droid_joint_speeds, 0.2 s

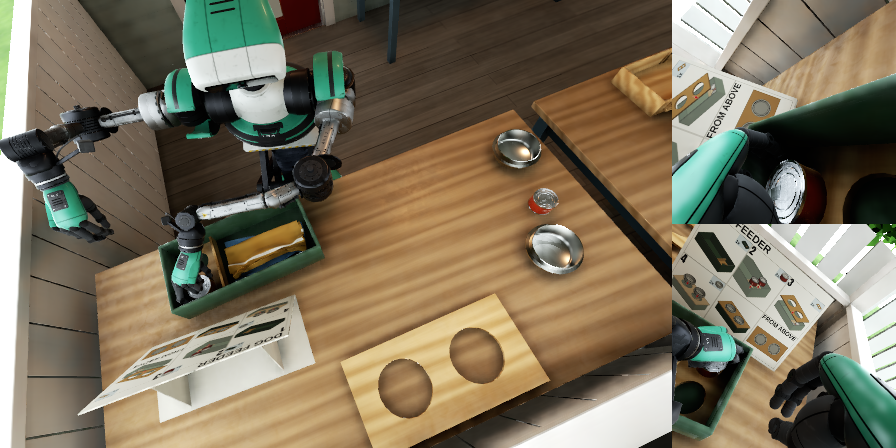R joints 107 83 -54 109 -85 89 -168, 482 -357 1068, 0 0 -100, 96 26 0, 6, tips 15 36 124, 24 58 125, 6 57 125, -10 40 66, -22 39 60. L joints 100 -9 -90 72 39 -72 58, 577 -216 846, 25 11 -96, -87 47 -17, 66, tips 15 -6 124, 24 -86 125, 6 -88 125, -9 -40 63, -21 -40 56. Torso joints 144. Base. Camera 837 253 1733, -43 -7 -90, 4 99 -10

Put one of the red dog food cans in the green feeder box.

[0.00, 0.00, 0.00, 0.00, 0.00, 0.00, 0.00, 0.93, 0.000, 0.000, 0.000, 0.000, 0.000, 0.000, 0.000, 0.000, 0.000, 0.000, 0.000, 0.000, 0.000, 0.000, 0.000, 0.00, 0.00, 0.00, 0.00, 0.00, 0.00, 0.00, 0.21, -0.005, 0.035, 0.000, 0.000, -0.023, 0.000, 0.000, -0.020, 0.000, 0.000, 0.000, 0.007, -0.001, 0.002, 0.008, 0.000, 0.000, 0.000, 0.00]
